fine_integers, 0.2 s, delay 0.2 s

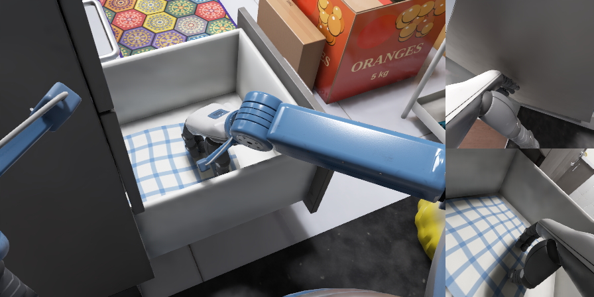R 452 -458 159, 0 -1 -100, 85 -52 1, 60, tips 21 24 176, 34 106 178, 9 107 177, -14 57 94, -30 55 84. L 508 -3 528, 0 0 -100, -100 0 0, 136, tips 21 16 175, 30 -149 177, 6 -149 178, -18 -150 173, -40 -147 146. Camera 236 22 911, 21 -56 -80, -93 -37 2
45231,-45824,15948,27353,15265,-16,6048,2099,2448,17646,3370,10599,17779,882,10654,17722,-1425,5729,9358,-3027,5523,8448,50823,-335,52841,22225,-22200,52,13630,2149,1565,17524,2990,-14858,17693,570,-14913,17789,-1772,-14984,17265,-3984,-14712,14580

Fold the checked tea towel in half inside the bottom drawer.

43675,-47947,15446,27047,15920,-29,4877,2199,3248,17546,3372,10217,17780,883,10267,17726,-1414,5717,8642,-2889,5660,7727,50855,-329,52847,22224,-22200,38,13630,2149,1565,17524,2990,-14858,17693,570,-14913,17789,-1772,-14984,17265,-3984,-14712,14580
